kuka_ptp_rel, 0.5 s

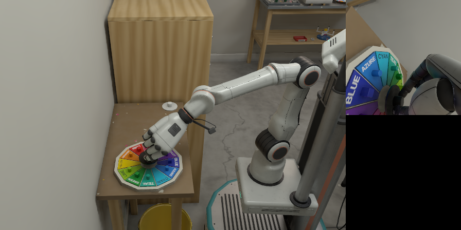R joints -20 -16 118 6 29 -79, 582 191 66, 62 -24 -75, 37 93 1, 7, tips 22 47 176, 22 86 178, 10 63 89, -15 60 80, -31 60 72. Torso joints 200. Camera 457 1069 881, 3 -81 -58, -100 -4 0

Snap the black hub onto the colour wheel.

PTP_REL {A1 -0.48, A2 0.14, A3 0.73, A4 0.50, A5 -1.07, A6 -0.32}
GRIP(0.0)
